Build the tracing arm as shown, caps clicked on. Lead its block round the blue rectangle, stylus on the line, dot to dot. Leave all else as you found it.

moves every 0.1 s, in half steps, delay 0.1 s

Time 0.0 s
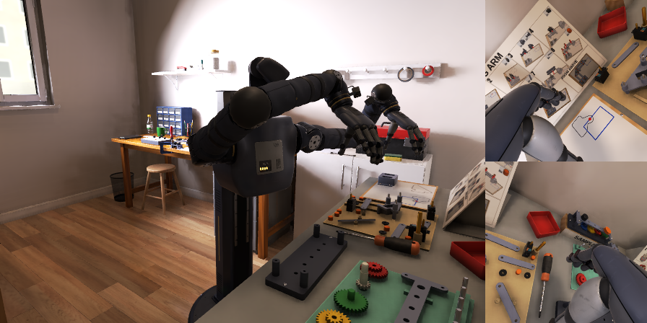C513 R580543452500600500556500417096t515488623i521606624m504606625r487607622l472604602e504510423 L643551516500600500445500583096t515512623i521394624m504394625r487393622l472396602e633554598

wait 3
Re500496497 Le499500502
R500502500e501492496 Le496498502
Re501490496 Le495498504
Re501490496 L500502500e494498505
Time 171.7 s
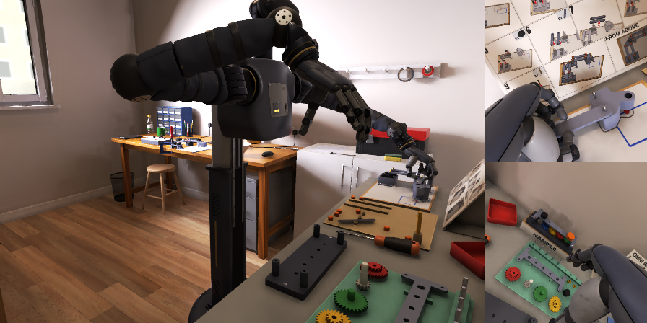C513 R543520394500600500580500441096t515488623i521606624m504606625r487607622l472604602e445494410 L670584525486595473420505560010t518471607i518437609m506455563r490457556l478459551e621514619

Lm500502508r500503505l501502506
Lm500501507r500501506l500500504
Lm500500505l500500502
L500498500r500499503l500500502
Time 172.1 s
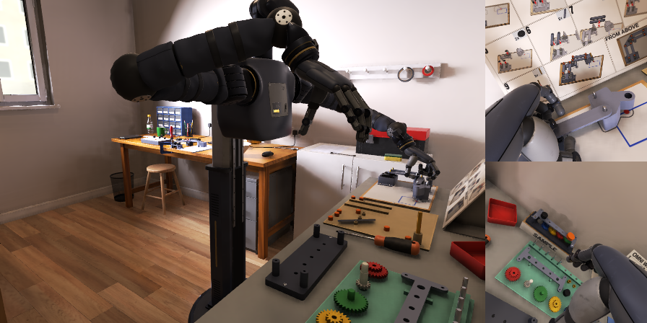C513 R543520394500600500580500441096t515488623i521606624m504606625r487607622l472604602e445494410 L670584525486595473420505560020t517478607i517428608m506457571r490460561l479460556e621514619

L500492500m500499502r500500502
L497486498r500500502
L486480489501504498500l500500502
L468474476504510498500r500500501
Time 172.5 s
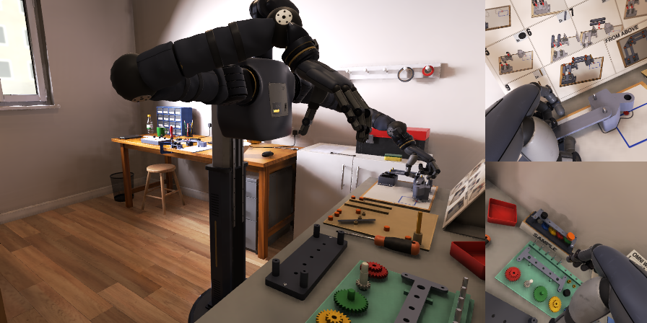C513 R543520394500600500580500441096t515488623i521606624m504606625r487607622l472604602e445494410 L670582524486595473420505560021t517478607i517428608m506456574r490460565l478460558e621513619

L438478452505516496500
L412488435506522495500
L399498428506526495500l501501501
L398502426506528495500
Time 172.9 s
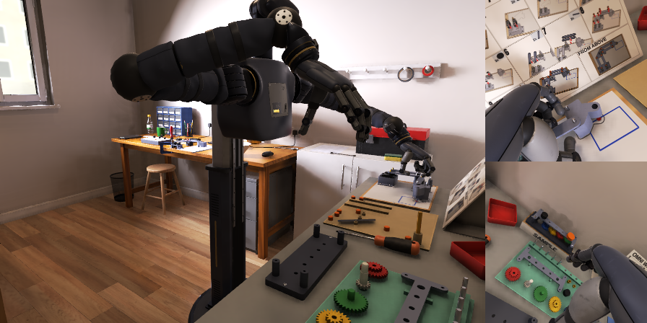C513 R543520394500600500580500441096t515488623i521606624m504606625r487607622l472604602e445494410 L657578515486597478428505569021t517478607i517428608m506456574r490460566l478460559e622515617

L398506429508528493500e521526453
L400508433506528492500
L403510433505528494500
L404514431505528494500
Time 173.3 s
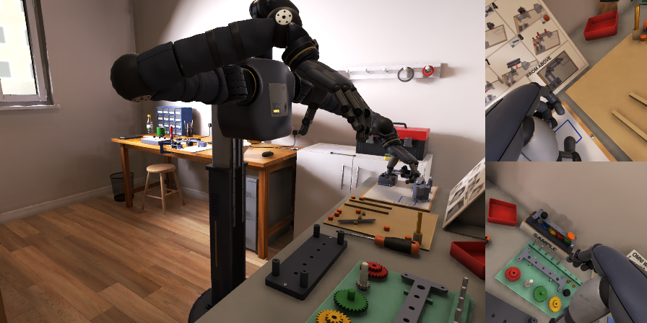C513 R543520394500600500580500441096t515488623i521606624m504606625r487607622l472604602e445495410 L635579499487598486444505583021t517478607i517428608m506456574r490460566l479461560e626521606

L404514428505528491500
L399514428505528491500e509538409
L398520429503526492500e503538404
L400526430503526492500
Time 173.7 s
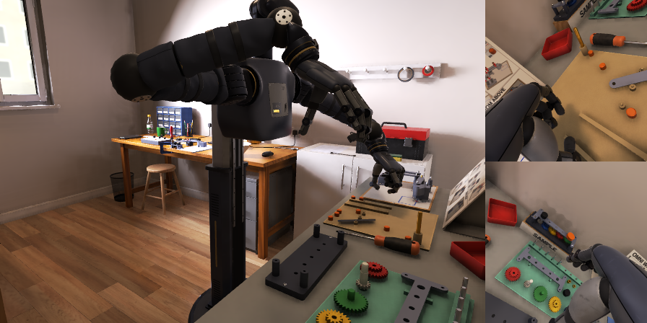C513 R543520394500600500580500441096t515488623i521606624m504606625r487607622l472604602e445495410 L614583484491599492464504593021t517478607i517428608m506456574r490460566l479461560e629531588

L399530435502526491500
L402528440502526491500
L413524449502522491500
L429522455500518493500e478518430
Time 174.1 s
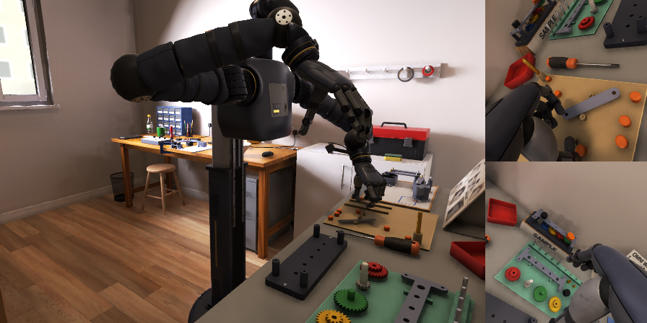C513 R543520394500600500580500441096t515488623i521606624m504606625r487607622l472604602e445495410 L592589469496600496483503599021t517478607i517428608m506456574r490460566l479461560e626540567

L452522468501514496500
L473518479500510497500
L487510490
hold
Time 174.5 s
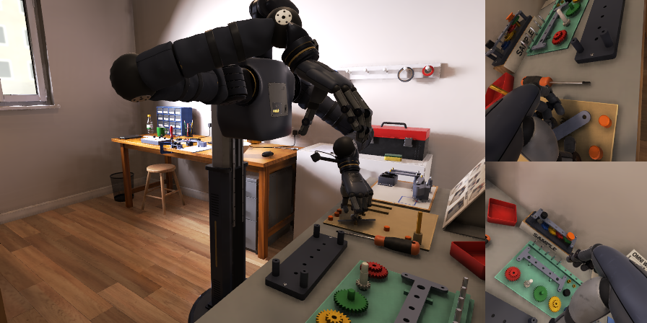C513 R542520394500600500580500441096t515488623i521606624m504606625r487607622l472604602e445494410 L581594461500600497495503600021t517478607i517428608m506456574r490460566l479461560e622543555

hold
hold
L503512502
L506524502
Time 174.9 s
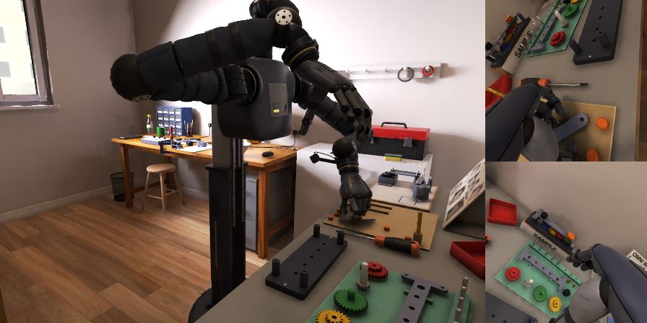C513 R543520394500600500580500441096t515488623i521606624m504606625r487607622l472604602e445494410 L580594461500600497495503600021t517478607i517428608m506456574r490460566l479461560e622543555

L506522502
L503514500
hold
L500502500
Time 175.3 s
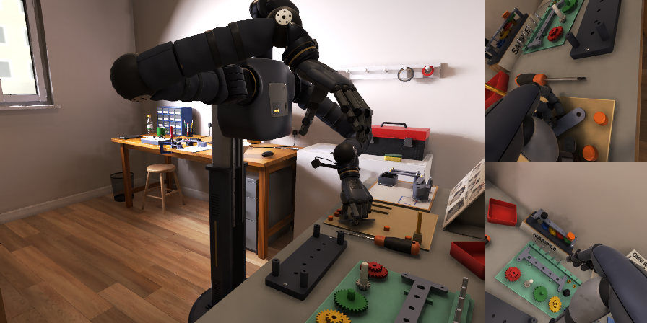C513 R542520394500600500580500441096t515488623i521606624m504606625r487607622l472604602e445494410 L581598461500600497495503600021t516478606i517428608m506456574r490460566l479461560e621545556

Lt500499500
hold
Lt501496500i500504500
Lt501495500i500505500
Li500505500
Li500505500
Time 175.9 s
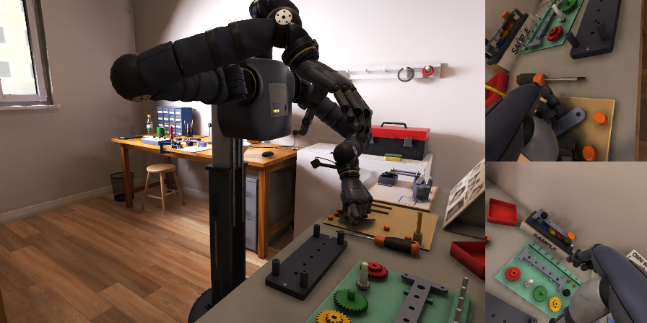C513 R542520394500600500580500441096t515488623i521606624m504606625r487607622l472604602e445494410 L581598461500600497495503600015t517474606i517433608m506456574r490460566l479461560e621545556

Li500505500
Lt500498500i500505500
Lt500497500i500505500
Lt500496500i500505500
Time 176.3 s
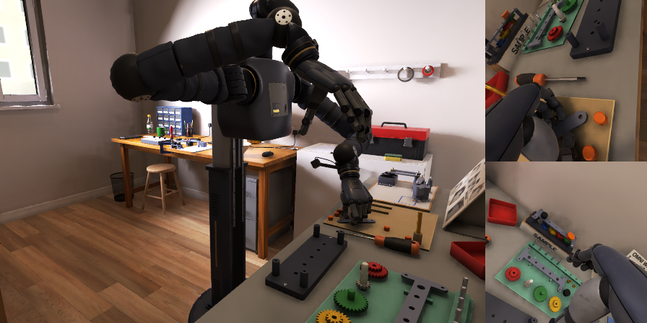C513 R542520394500600500580500441096t515488623i521606624m504606625r487607622l472604602e445494410 L581598461500600497495503600011t517472606i518437608m506456574r490460566l479461560e621545556

Li501505500
L500502500t500499500i500501500
Li500502498l500500499
Lt501497499i501503498m500500497r500500497l500500498
Ll501500497
Lt501496498i501505498m500500497r500500497
Lm500500497r500500497l501499497
